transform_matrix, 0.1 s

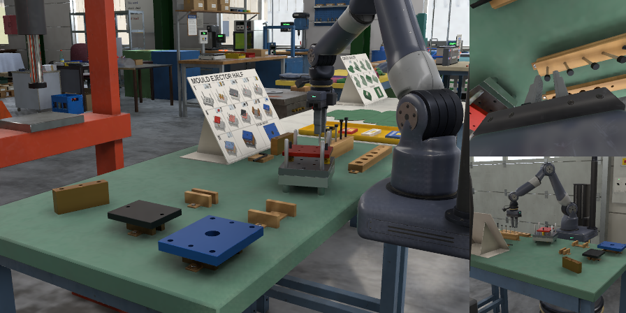R 431 -277 959, 0 0 -100, 1 -100 0, 24. Base. Camera -176 1190 1252, 52 -82 -23, -85 -53 -1
matrix: 1.000 0.007 -0.002 0.431 0.007 -1.000 0.003 -0.277 -0.002 -0.003 -1.000 0.959; gripper: 0.024
base: 0.000 0.000 0.000

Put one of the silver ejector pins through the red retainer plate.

matrix: 1.000 0.007 -0.001 0.431 0.007 -1.000 0.003 -0.277 -0.001 -0.003 -1.000 0.959; gripper: 0.000
